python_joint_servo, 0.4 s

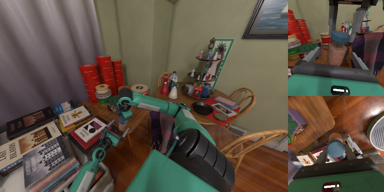R joints 32 62 -21 129 -117 106 151, 487 -374 264, 28 -6 -96, -91 30 -29, 56. L joints 34 -7 -63 81 -109 16 -59, 505 -353 207, 22 -98 0, -93 -21 -28, 107. Torso joints 588. Camera 107 -76 722, 50 -70 -52, -81 -58 0
right.servo_j([0.553, 1.083, -0.366, 2.245, -2.035, 1.847, 2.641])
right.gripper.move(0.056)
left.servo_j([0.598, -0.127, -1.101, 1.412, -1.905, 0.285, -1.021])
left.gripper.move(0.107)
torso.move(0.588)

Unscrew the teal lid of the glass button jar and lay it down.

right.servo_j([0.665, 1.062, -0.505, 2.289, -2.024, 1.859, 2.751])
right.gripper.move(0.046)
left.servo_j([0.597, -0.128, -1.099, 1.414, -1.913, 0.288, -1.016])
